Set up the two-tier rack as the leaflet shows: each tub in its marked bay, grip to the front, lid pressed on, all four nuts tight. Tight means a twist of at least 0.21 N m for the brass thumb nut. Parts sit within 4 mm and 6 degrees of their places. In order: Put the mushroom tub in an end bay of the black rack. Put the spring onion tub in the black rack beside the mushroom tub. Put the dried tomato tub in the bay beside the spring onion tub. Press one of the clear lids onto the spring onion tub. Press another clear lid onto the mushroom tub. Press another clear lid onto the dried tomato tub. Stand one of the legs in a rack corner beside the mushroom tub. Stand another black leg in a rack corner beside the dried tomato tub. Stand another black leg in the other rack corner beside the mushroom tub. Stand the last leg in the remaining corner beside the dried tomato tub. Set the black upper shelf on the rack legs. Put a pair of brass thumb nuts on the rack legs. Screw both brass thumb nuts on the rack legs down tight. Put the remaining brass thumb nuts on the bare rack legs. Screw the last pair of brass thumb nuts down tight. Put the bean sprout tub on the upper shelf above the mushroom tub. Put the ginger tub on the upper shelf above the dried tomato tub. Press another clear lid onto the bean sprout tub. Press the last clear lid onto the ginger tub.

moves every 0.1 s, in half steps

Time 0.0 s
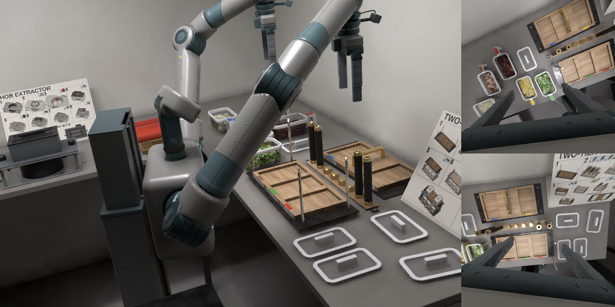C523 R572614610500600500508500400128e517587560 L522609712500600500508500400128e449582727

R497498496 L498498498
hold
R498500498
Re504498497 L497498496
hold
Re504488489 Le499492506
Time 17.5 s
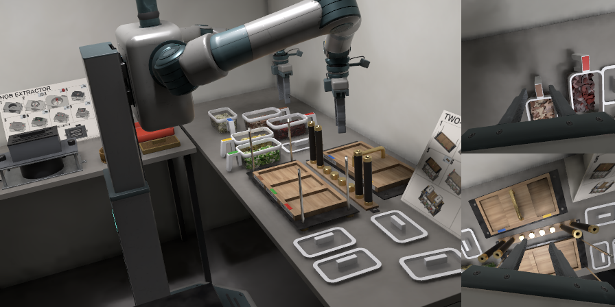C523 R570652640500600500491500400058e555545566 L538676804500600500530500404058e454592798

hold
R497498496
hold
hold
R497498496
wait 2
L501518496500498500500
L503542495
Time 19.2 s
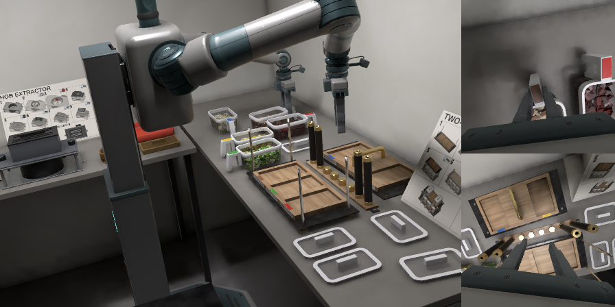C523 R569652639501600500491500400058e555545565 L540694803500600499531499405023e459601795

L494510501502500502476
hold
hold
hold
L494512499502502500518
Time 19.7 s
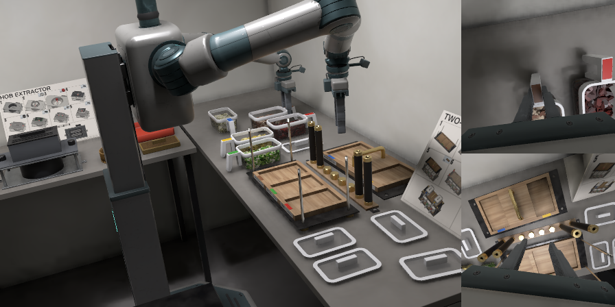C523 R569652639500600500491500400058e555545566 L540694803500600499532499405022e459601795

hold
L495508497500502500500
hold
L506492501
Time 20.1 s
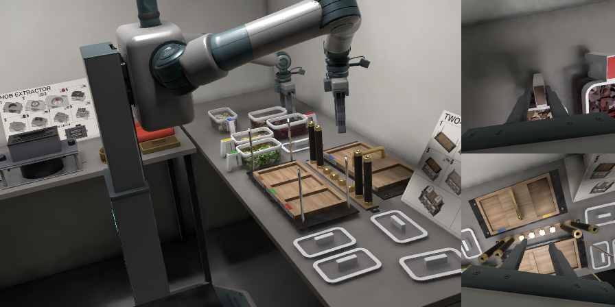C523 R570652640500600499491500400058e555545565 L539697804499600499531500405040e458601795

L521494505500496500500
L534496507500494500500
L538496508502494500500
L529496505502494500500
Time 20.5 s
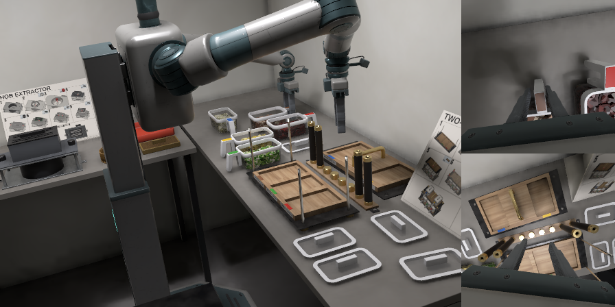C523 R569652640500600500491500400058e555545565 L544696805499600499533499406040e463602792

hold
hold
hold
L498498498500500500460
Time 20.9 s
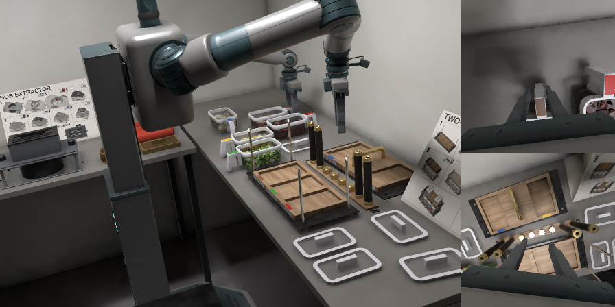C523 R569652640500600500491500400058e555545565 L546696805500600500535500406040e465602791

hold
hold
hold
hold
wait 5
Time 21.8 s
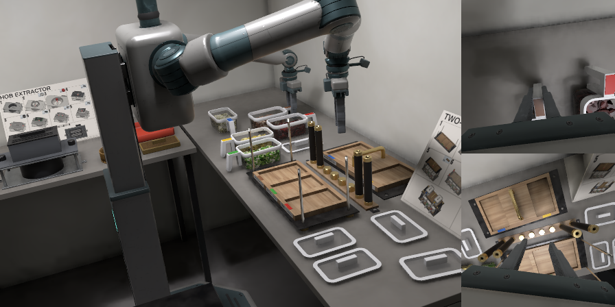C523 R569652640500600500491500400058e555545565 L546696805500600500535500406022e466602791

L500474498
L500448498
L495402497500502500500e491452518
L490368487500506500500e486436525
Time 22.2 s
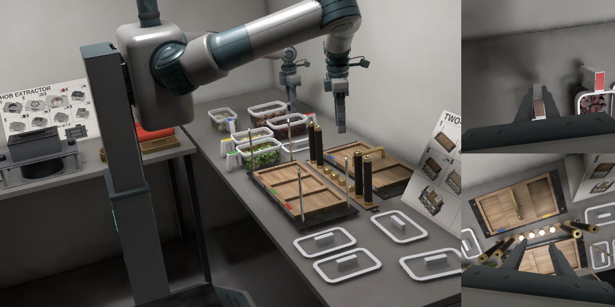C523 R570652640500600499491500400058e555545565 L546687805500600500534500406022e464599793

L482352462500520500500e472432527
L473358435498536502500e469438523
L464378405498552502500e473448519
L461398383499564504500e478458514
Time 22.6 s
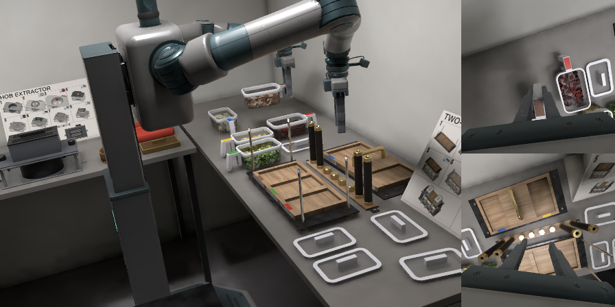C523 R569652640500600500491500400058e555545565 L541664794501600501513500401022e457588798

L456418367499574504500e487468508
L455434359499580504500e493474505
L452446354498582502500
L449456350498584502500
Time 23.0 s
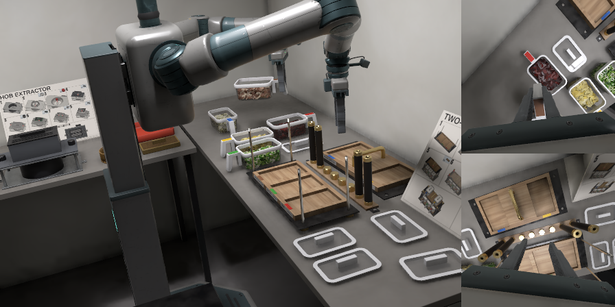C523 R569652640500600500491500400058e555545565 L534654771501600501468501405022e453582800

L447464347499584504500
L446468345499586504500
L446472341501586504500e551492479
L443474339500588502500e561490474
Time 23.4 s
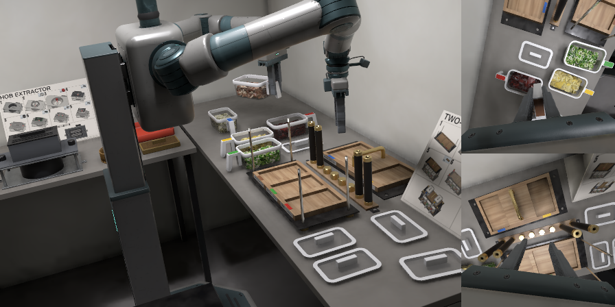C523 R569652640500600500491500400058e555545565 L525649746501600501426501433022e457581798

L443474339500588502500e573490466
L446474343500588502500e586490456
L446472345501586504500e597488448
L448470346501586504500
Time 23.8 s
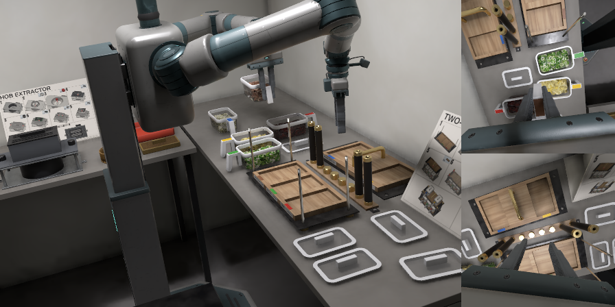C523 R569652640500600500491500400058e555545565 L517645723501600501404501471022e469579792

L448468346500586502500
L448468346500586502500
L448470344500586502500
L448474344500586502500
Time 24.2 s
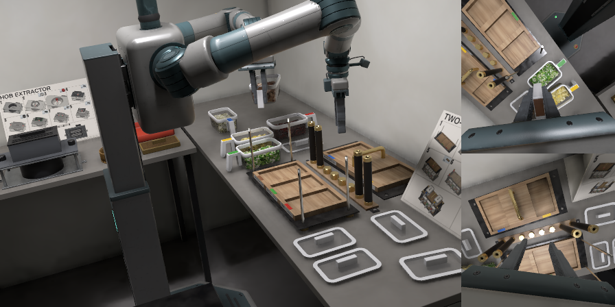C523 R569652640500600500491500400058e554546565 L508640694501600501404500527022e488576778

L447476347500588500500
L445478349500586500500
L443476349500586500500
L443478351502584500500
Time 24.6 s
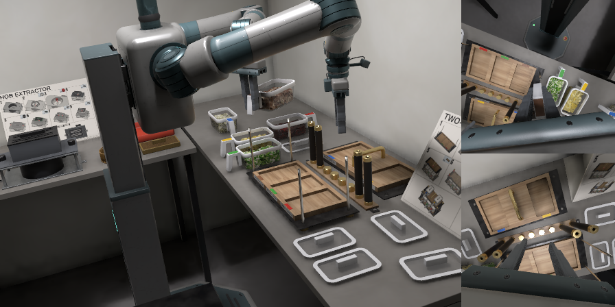C523 R570652639500600500491500400058e554546565 L499636668500600500430500571022e508573755

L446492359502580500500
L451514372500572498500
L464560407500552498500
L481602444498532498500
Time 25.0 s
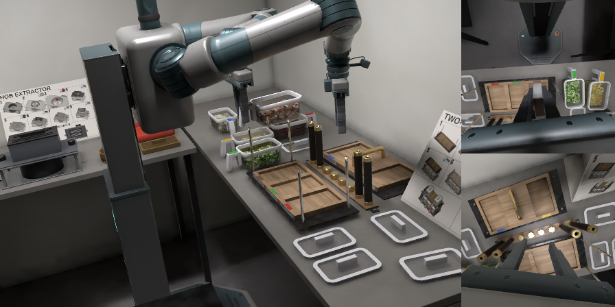C523 R570652639500600500491500400058e554546565 L492641647501600501463499593022e519574728

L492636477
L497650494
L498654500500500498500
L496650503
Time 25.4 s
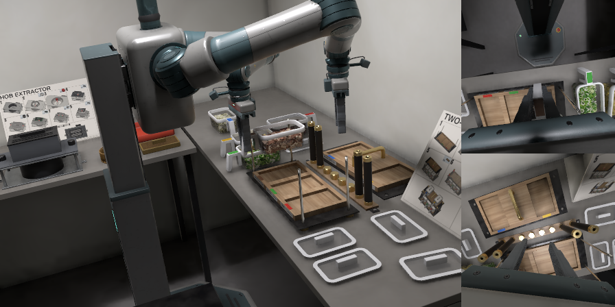C523 R570652640500600500491500400058e554546565 L491666645500600500467500594022e519593725

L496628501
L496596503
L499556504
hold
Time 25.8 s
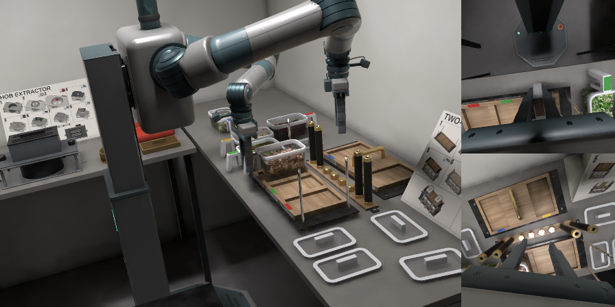C523 R570652639500600500491500400058e554546565 L491682645500600500467500594022e516606725

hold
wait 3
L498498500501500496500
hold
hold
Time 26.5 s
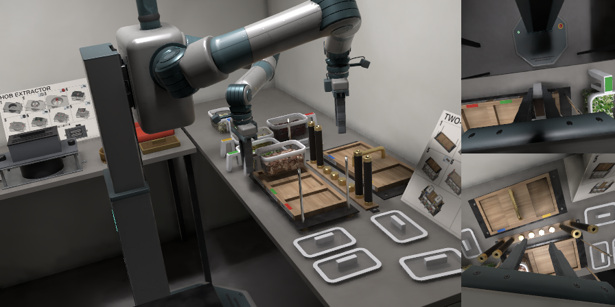C523 R570652639500600500491500400058e554546565 L491683646501600500467500594022e516606725

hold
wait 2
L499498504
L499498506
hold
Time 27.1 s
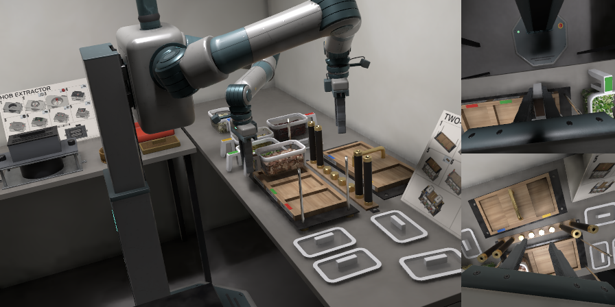C523 R570652639500600500491500400058e554546565 L491683646501600500467500594022e516606725

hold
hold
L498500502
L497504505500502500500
